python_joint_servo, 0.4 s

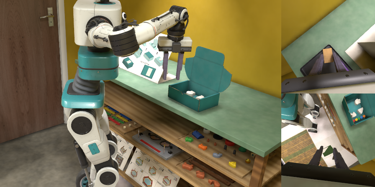R joints 120 76 -103 123 109 -96 -42, 346 -307 260, 0 9 -100, 100 1 0, 43. L joints 103 99 -128 49 124 -58 -57, 267 791 61, 34 2 -94, 6 -100 0, 39. Torso joints 376. Base. Camera 85 -1538 722, 10 91 -40, 99 -9 4
right.servo_j([2.098, 1.319, -1.805, 2.154, 1.894, -1.667, -0.728])
right.gripper.move(0.043)
left.servo_j([1.793, 1.728, -2.227, 0.851, 2.158, -1.014, -0.998])
left.gripper.move(0.039)
torso.move(0.376)
base.move(0.000, 0.000, 0.000)

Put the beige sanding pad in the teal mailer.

left.servo_j([1.777, 1.760, -2.089, 0.875, 2.045, -1.089, -0.952])
left.gripper.move(0.034)
